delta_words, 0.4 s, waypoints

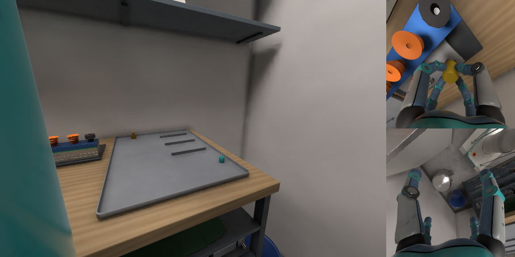R 400 74 7, 0 100 0, -64 0 77, 126, tips 0 -73 123, 72 0 123, 0 72 123, -72 0 123. L -570 168 464, 1 100 1, -91 1 -42, 25, tips 0 19 122, 19 0 122, 0 -19 122, -19 0 122. Base. Head 50 15. Camera 1117, 0 26 97, 100 0 0

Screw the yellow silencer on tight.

R right 1 tipaway 0t500500500i500500500m500500500 L up 1 near 1 cw 53 tipleft 1 close 15t500492497i486500493m500514493r515500493 B500500500
